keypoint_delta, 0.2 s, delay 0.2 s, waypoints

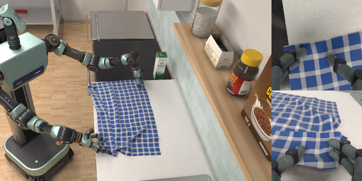R -65 1264 897, 87 49 12, 23 -16 -96, 45, tips 0 -32 145, 12 30 146, -12 30 146. L 142 1265 1433, 28 96 3, -4 4 -100, 44, tips 0 29 146, 12 -26 147, -12 -40 146. Camera 2194, 6 68 73, 100 -9 0

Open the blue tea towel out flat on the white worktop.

R501501501502500494499501503t500500500i500500500m500500499 L501503499499499526498499482t500493500i500509500m500501500
